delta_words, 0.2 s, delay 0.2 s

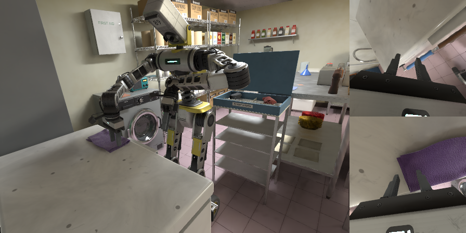R -307 378 741, -8 99 8, -73 -11 68, 45. L -64 306 701, -23 82 -53, 9 56 82, 40. Base. Camera 1266, -2 34 94, 100 6 0

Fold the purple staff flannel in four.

R left 2 down 17 away 4 tipaway 0 B500500500
